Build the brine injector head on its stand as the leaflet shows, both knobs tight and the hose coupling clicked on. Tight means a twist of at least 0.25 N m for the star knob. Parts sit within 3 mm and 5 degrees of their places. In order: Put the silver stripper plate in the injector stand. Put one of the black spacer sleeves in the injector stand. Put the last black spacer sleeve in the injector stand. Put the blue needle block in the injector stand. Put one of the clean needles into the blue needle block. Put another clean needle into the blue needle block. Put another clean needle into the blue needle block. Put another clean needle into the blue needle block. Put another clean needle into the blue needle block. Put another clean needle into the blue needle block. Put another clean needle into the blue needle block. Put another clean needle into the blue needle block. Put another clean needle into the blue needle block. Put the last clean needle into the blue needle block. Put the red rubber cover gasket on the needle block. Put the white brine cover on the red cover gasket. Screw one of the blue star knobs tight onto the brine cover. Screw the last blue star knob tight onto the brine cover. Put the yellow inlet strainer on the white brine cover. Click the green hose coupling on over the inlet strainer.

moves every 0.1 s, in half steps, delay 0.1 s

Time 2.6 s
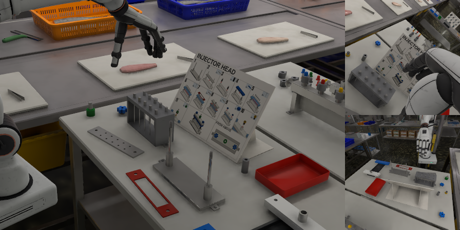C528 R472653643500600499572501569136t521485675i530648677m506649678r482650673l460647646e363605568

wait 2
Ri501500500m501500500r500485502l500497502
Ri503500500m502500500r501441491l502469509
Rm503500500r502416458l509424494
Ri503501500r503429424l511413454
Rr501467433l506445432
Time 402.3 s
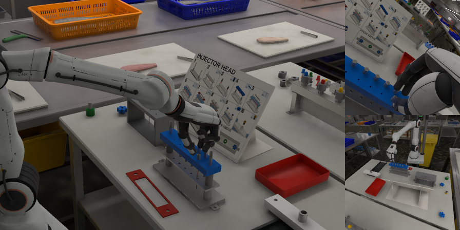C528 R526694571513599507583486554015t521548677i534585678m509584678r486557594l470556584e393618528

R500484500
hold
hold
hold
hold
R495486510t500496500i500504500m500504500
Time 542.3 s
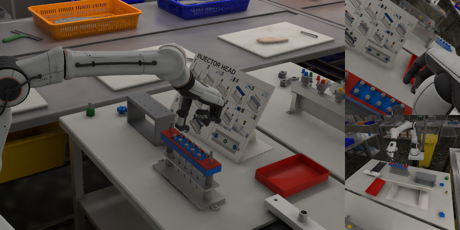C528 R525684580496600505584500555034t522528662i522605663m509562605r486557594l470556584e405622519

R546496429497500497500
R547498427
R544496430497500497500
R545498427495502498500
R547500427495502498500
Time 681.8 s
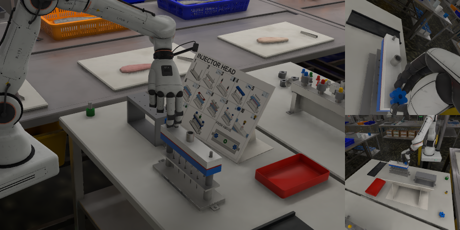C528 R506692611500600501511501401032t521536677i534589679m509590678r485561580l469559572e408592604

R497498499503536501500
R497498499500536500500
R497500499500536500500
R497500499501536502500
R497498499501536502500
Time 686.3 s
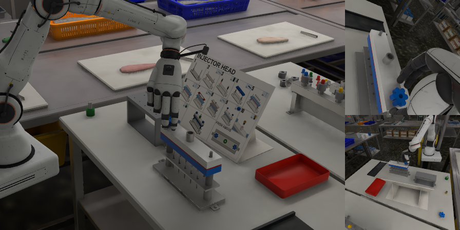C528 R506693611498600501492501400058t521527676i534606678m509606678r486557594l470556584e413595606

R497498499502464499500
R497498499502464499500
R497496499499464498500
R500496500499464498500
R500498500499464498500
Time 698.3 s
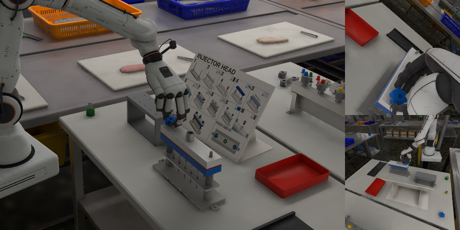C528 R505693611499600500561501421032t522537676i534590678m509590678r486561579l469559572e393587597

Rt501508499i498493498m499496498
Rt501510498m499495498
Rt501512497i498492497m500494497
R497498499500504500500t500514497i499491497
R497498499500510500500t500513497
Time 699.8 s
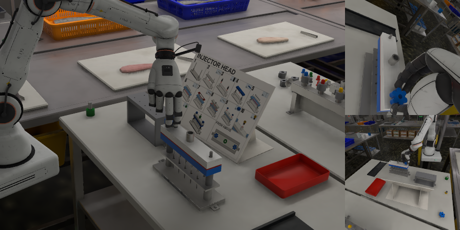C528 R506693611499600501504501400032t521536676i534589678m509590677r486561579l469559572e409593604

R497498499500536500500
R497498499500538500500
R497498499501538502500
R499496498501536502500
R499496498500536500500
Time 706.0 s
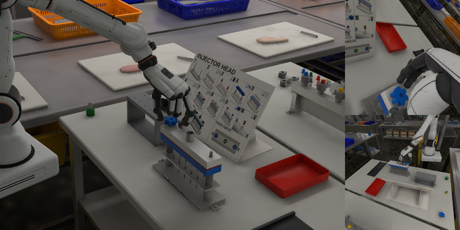C528 R505693611498600499593501464058t521527676i534606678m509606678r486557594l470555584e383585592

R497498499500464500500
R500498500500464500500
R500500500502464499500
R499500498502466499500
R499498498502466499500
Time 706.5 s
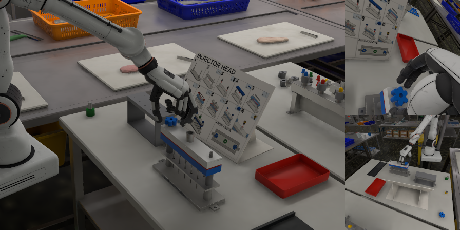C528 R505693611498600498600502498058t521527676i534606678m509606678r486557594l470555584e380585591

R500498500502468499500
R498500501503468501500
R498500501503466501500
R498498501502464499500
R498498501503464501500
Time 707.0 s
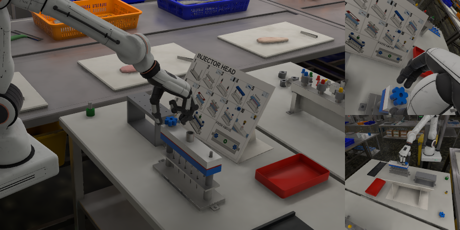C528 R505693611499600498595501530058t521527676i534606678m509606678r486557594l470555584e382585590

R498500501503464501500
R499500503503464501500
R499500503503464501500
R498500501503464501500
R500498500503464501500
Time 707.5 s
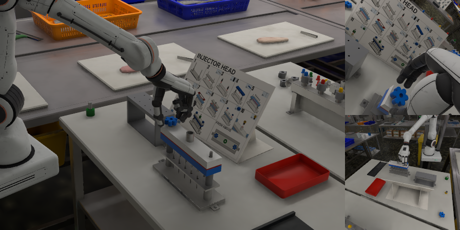C528 R505693611500600498579501561058t521527676i534606678m509606678r486557594l470555584e388586589

R498498501503464501500
R498498501501464502500
R498498501501464502500
R498500501501464502500
R498500501501464504500
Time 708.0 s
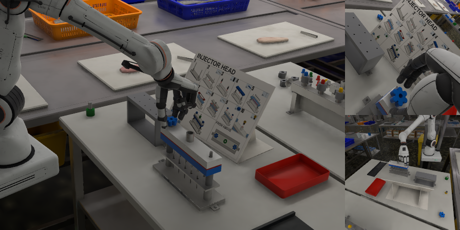C528 R505692611501600498553501585058t521527676i534606678m509606678r486557594l470555584e397588588

R497500499501464504500
R497500499501464502500
R498500501501464502500
R498498501501464502500
R498500501501464502500
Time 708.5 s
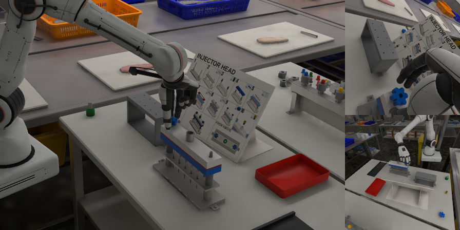C528 R506693610501600499521501598058t521527676i534606678m509606678r486557594l470555584e407591587

R498500501499464503500
R498500501499464503500
R498500501501462502500
R497500499501464502500
R497500499499472503500
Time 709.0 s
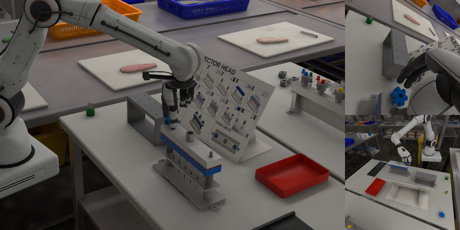C528 R506693611502600499485501599058t521527676i534606678m509606678r486557594l470555584e417596586

R498500501499480503500
R496500501499488503500
hold
hold
R498498501500502500500
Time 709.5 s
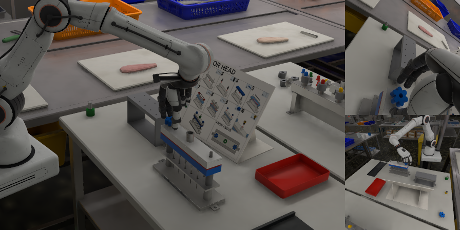C528 R506693610501600499468501595058t521527676i534606678m509606678r486557594l470555584e422598587

R497498503500504500500
Rt500505500i500495500m500495500
hold
Ri500495500
Rt500503500i500495500m500495500
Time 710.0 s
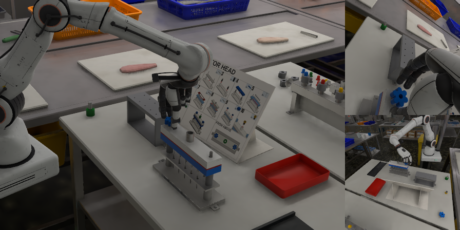C528 R506693611501600499470501595051t521531676i534602678m509602678r486557594l470555584e422598587

Rt500503500i500495500
Rt500503500i500494500m500496500
Rt500504500i500494500m500495500
Rt500504500i500494500
Rt500499500i500494500m500495500
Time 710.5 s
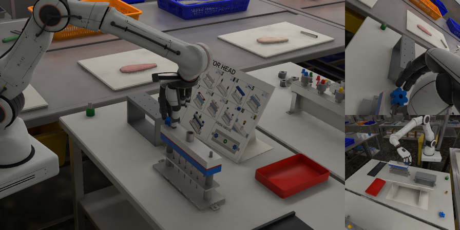C528 R506693611501600499470501595040t521534676i534594678m509596678r486557594l470555584e422598587

Ri500494500m500495500
Ri500499500
Rt500501500i500498499m500501500
Rt501507499i499496499m500499499r500500499l500500499
Rt501513498i499493498m500496498r500500496l501501496
Rt501514497i499491498m500494498
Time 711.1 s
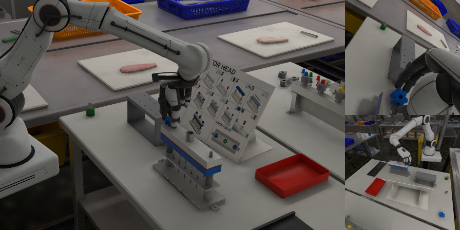C528 R506693611501600499470501595035t521534677i534590678m509592678r486557594l470555584e422598587

Rm500494498r500500496l501501496
Rt501510498i499492498m500495499r500500496l501501497
Rr500500496l500501497
Rr500500496l500501497
Rr499501496l500501497
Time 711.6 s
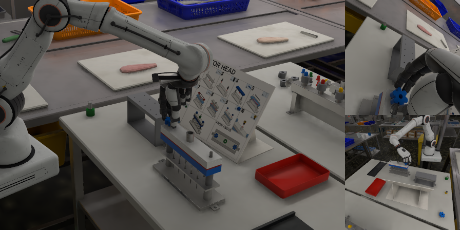C528 R506693611501600499470501595033t521536676i534589678m509590678r486557587l470557578e422598587

hold
R497498499500504500500r500501496l500501497
R499498498500508500500
R499498498500516500500r500501497l500501498
R499498498499524498500t502512498i498492498m499495498r499502498
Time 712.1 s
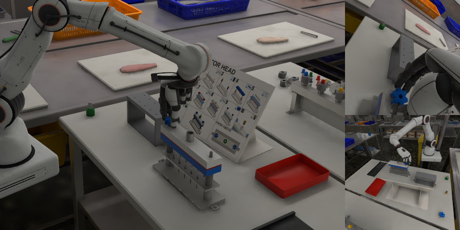C528 R506693611500600499473501596033t521536676i534589678m509591678r486558582l469559574e421598587

R497498499499530498500t502513497i498491497m499494497l500501499
R497498499499532498500t502515497i498490497m499493497r499502499
R497498499500532500500r500502499
R499498498499532498500
R499498498501532497500
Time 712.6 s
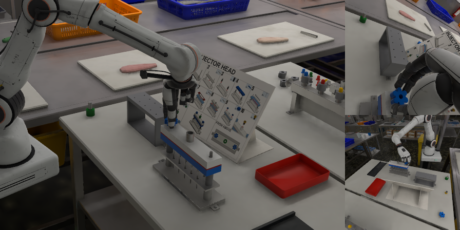C528 R506693611500600499500501600032t520536676i534589678m509590677r486561580l469560572e414594586

R497498499501532497500
R499498496499532498500
R499498496499532498500
R497498499499528498500
R497496499499520498500
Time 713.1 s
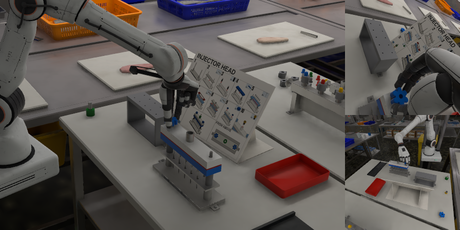C528 R506693611500600499529501596032t520537676i534589678m509591677r486561580l469560572e406590587

R499498498499512498500
hold
hold
R497498499500504500500
R497498499500512500500
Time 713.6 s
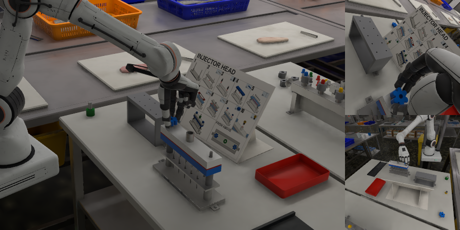C528 R506693611500600499539501592032t520536676i534589678m509591677r486561580l469560572e402589587

R497496499500522500500
R497496499500528500500
R499496498499530498500
R497496497499532498500
R497496497499534498500
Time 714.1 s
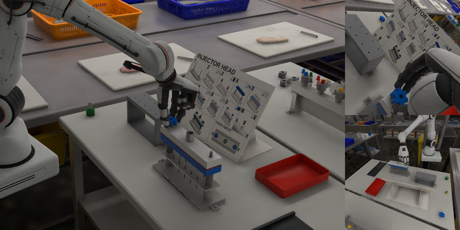C528 R506693611499600499556501583032t520536676i534589678m509591677r486561580l469560572e397588588

R497498499499532498500t505514497
R497498499499532498500
R497498499500532500500
R497498499500532500500
R497498499497530499500
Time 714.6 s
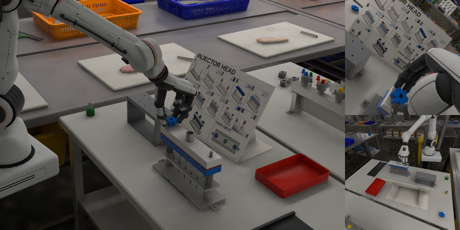C528 R506693611499600499579501562032t520537676i534589678m509591678r486561580l469560572e389586589

R497498499497524499500
R497496499499516498500
R497498499500508500500
R497498499500504500500
hold
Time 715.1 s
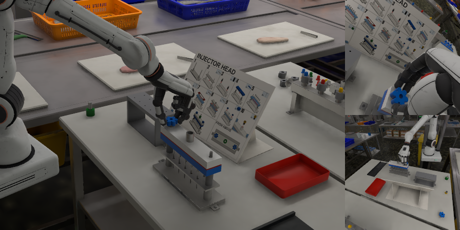C528 R505693611499600499589501547032t519537676i534589678m509591678r486561580l469560572e385585590

hold
R497498499498506501500
R497498499498514501500
R497498499500522500500
R497498497500528500500t507514497i498489497
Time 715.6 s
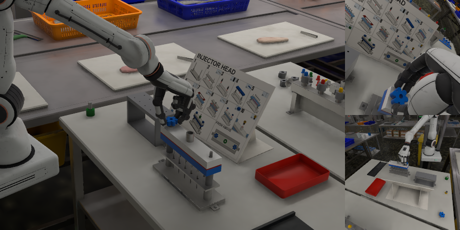C528 R505693611499600499591501542032t519537676i534589678m509591678r486561580l469560572e384585590

R497498497500532500500
R497498499498534501500
R497498499498534501500
R497498497500534500500
R497498497500534500500
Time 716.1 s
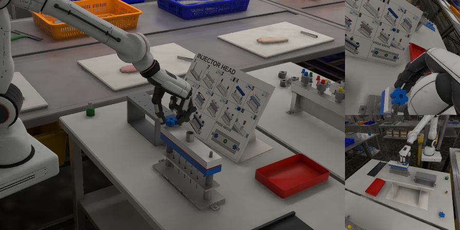C528 R505693611499600499599501515032t519537676i534589678m509592678r486561580l469560572e381585590

R497498499498534501500
R498498501498532501500t510514497
R499498503498532501500
R499496503498526501500t511514497m500497499
R502496506497518499500
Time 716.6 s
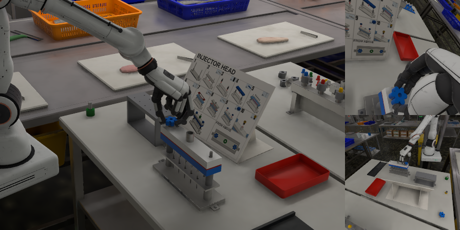C528 R505693610498600500599502486029t518537676i534588678m508587676r486561580l469560572e381585591

hold
R501496504500504500500
hold
hold
Rt515518496i498488496m500497499
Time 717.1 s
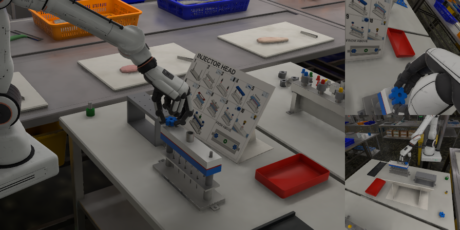C528 R505693610499600499598501479028t516538676i534588678m508587676r486561580l469560572e381585591

Rt516527493i497484495m500493498
Rt516528492i497483494
Rt516528492m500493497
hold
R502496506
hold
R502496506500506500500t517528492i496483494
R502496506500510500500
R502496506500514500500
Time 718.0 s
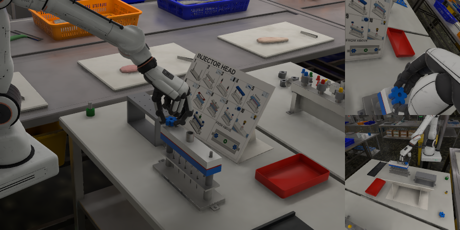C528 R505693610498600499598501478027t517538676i534587678m509586676r486561580l469560572e381585591

R503498503502518499500t518528492m499494498
R503498503502520499500
R502496506500522500500
R504498505497522499500t518529491
R504498505499520498500
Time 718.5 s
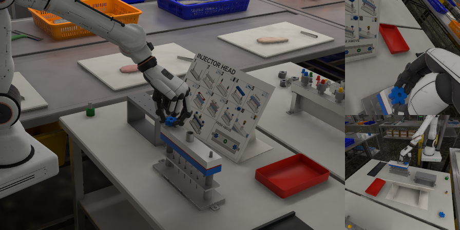C528 R505693610498600500593502464027t517538676i534587678m508586676r486561580l469560572e383585592

R503496503500516500500
R503496503500512500500
R503496503500510500500
hold
Ri496482493
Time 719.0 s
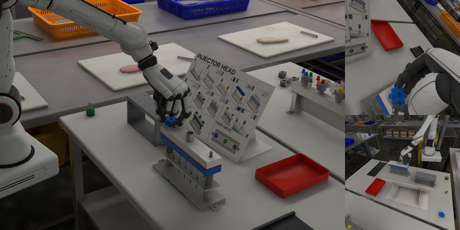C528 R505693610498600500589501455027t517538676i534587678m508586676r486561580l469560572e384585593

hold
hold
R503496503500506500500
R503496503500510500500
R503496503499516498500
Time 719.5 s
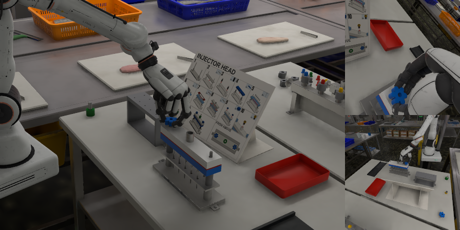C528 R505693610498600500589501454027t517538676i533588678m508586676r486561580l469560572e385585593

R503496503501522497500
R503496503502524499500
R505496502500522500500
R505496502500522500500
R503496501500522500500
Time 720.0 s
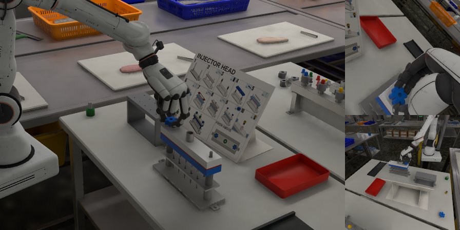C528 R505693611499600500582501442027t516538676i533587678m508586676r486561580l469560572e387586594

R504496500500520500500
R504496500500516500500
hold
hold
Rt514522494i497486495m500496498
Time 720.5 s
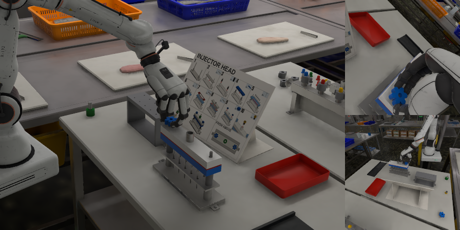C528 R505693611498600500575502434027t515538676i533587678m508586676r486561580l469560572e389586595

Rt506507499i499495499m500498500
Rt500499500i500501500m500501500
Rt501499500i500502500
Rt502499500i500503500m500502500
Rt503499500i500503500m500503500
Rt504496500i500507500m500507500r500499502l500499502
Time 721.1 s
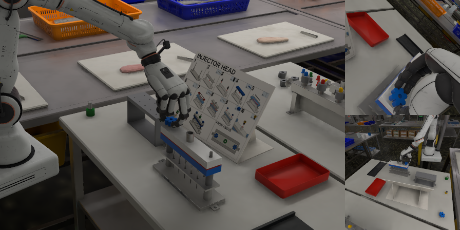C528 R505693611498600500574501432033t513534676i534590678m508588677r486561580l469560572e390586595

Rt507491500i500513500m500513501r500500505l500500504
Rt509486500i500516500m501517501r500497508l500498505
Rt506490500r500498505l501497508
Rt502498500r500496506l501498505
Rt499503501m500502500r500498505l500500504
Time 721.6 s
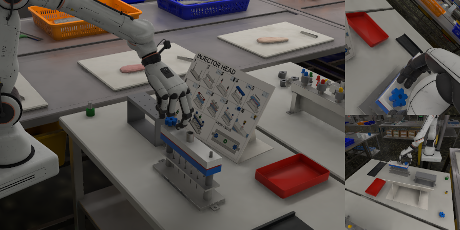C528 R506693611498600500573501432065t522521676i534607678m509607678r486558587l469557580e390586595

Rl500500502
Rr500500503
Rt500501500r500501502l501499501
Rl501499501
Rl501499501
R498496501r500500501l501499501
R498484501
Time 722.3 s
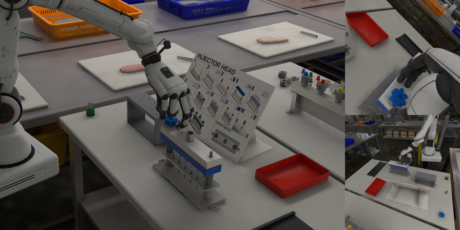C528 R506693611498600500573501432062t521525677i534608678m509608678r486557593l470556584e390586595

R497466499l500500501
R496444501
R494434507500498500500
R489450521500486500500
R485472534500476500500
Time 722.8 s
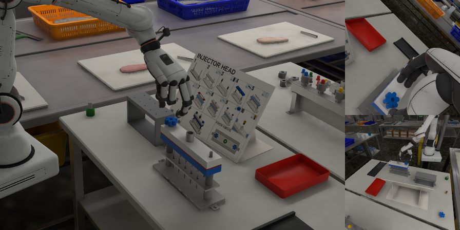C528 R505680612499600501574501433062t521525677i534608678m509608678r486557594l470555585e386586594

R481490541500472500500
R480496542500472500500
R478498543500472500500
R478496543500472500500
R478496543502472499500
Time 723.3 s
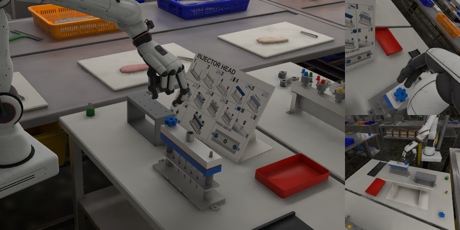C528 R499678623499600499589500455062t521525677i534608678m509608678r486557594l470555585e379585592

R478494543503472501500
R478494545503470501500
R477494547502470499500
R477498545502472499500
R476498543503472501500
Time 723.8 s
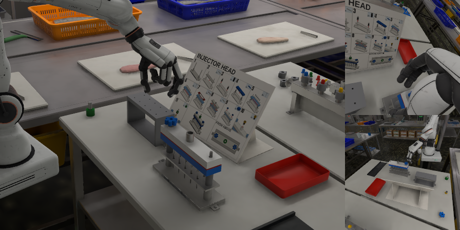C528 R493677636500600498598500482062t521525677i534608678m509608678r486557594l470555585e374585589

R478496543503472501500
R477496541503472501500
R477496541503472501500
R478494543502472499500
R481496546502472499500
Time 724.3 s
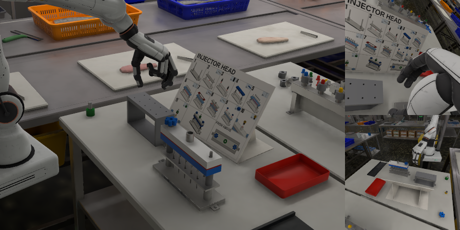C528 R487676647499600499600501509062t521525677i534608678m509608678r486557594l470555585e371585587

R482498549503472501500
R485502555503472501500
R486504559503474501500i500501500m500501500
R490508568503476501500
R496514574503478501500t500499500
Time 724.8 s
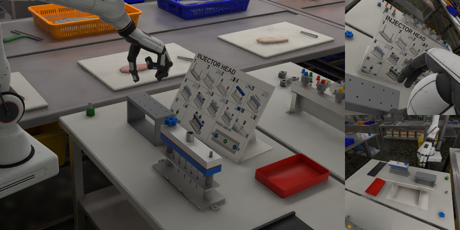C528 R483677662500600498594501534062t521525677i534608678m509608678r486557594l470555585e373585588

R499518582503478501500
R500518585503478501500i500501500m500501500
R501516587502480499500t500499500
R502518589502480499500
R502518589504478500500
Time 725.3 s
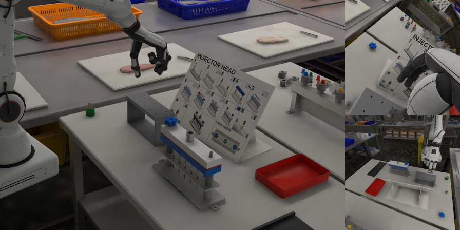C528 R483682685500600497585502552064t521524677i534609678m509610678r486557594l470555585e383586597

R504518590504478500500t500499500i500501500m500501500
R504520588504480499500
R501522587504480499500t500499500
R503520587504478500500
R509520584503480501500
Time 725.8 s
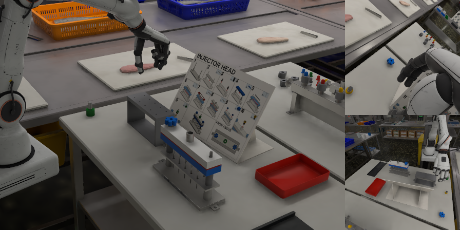C528 R483687709500600498573502569066t521523677i534610678m509610678r486557594l470555585e395590611

R515526578502482499500
R521532571504484499500
R532536563
R544538554504498500500
R553542548
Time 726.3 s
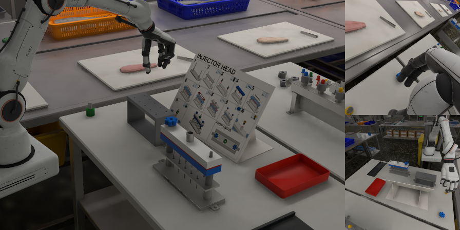C528 R490696729500600497563502578066t521523677i534610678m509610678r486557594l470555585e407599626

R559546544
R560550539
R562550539
R564550540
R564552540
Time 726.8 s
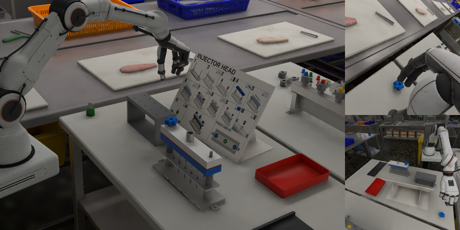C528 R505709742499600498562502578066t521523677i534610678m509610678r486557594l470555585e420616639

R562554540
R559552537
R547538529
R533524520
R518508508
